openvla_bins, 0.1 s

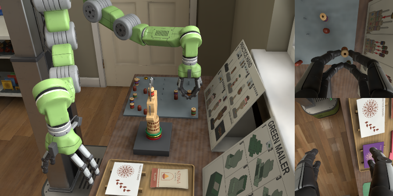R -220 209 885, 4 84 54, 94 14 -30, 126, tips 18 -74 147, 18 74 147, -18 74 147, -18 -74 147. L 176 -16 1311, 5 85 53, 99 3 -14, 14, tips 19 16 146, 18 -13 146, -18 -5 146, -18 6 146. Base. Camera 771, -5 -85 -53

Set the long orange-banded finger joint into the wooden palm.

128 128 128 128 128 128 255 128 128 128 128 128 128 128 128 128 128 128 128 122 122 112 128 128 128 1 128 128 128 128 128 128 128 128 128 128 128 128 128 128 128
